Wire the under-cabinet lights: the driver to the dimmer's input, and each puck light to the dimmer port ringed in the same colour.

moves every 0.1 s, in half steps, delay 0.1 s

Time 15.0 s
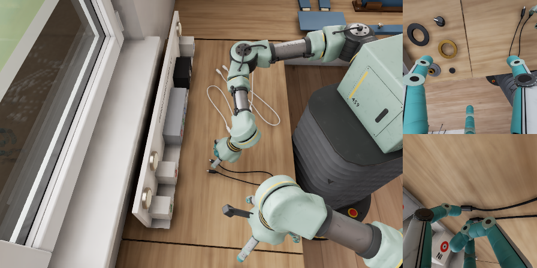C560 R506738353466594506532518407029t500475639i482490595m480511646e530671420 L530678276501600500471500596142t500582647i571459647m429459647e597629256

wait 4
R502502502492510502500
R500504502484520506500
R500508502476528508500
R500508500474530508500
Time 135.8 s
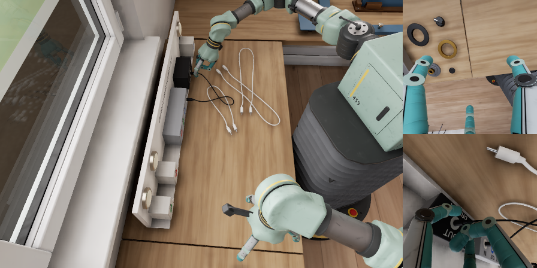C560 R487735464461590482539499408032t500475640i482490595m477513647e574665503 L530678277501600500471501596142t500582647i571459647m429459647e597629256

Rt500511499m508495500
Rt500513501
Rt500513500m509495500
Rt500510499m510494498
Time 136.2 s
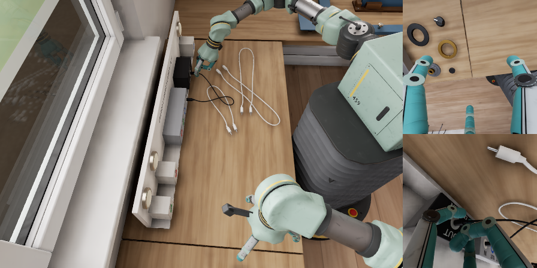C560 R487735464461590482539499408019t500487640i482490595m484509647e574665503 L530678277501600500471501596142t500582647i571459647m429459647e597629256

Rt500506499m510494497
Rt500503500m512493496
Rt500501501m513493494
Rm514493493
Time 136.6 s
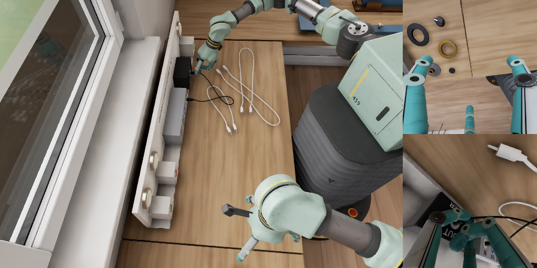C560 R487735464461590482539499408010t500493639i482490595m489506647e574665503 L530678277501600500471501596142t500582647i571459647m429459647e597629256

Rm515493491
Rt500501498m514493491
Rt500501497
Rt500500498
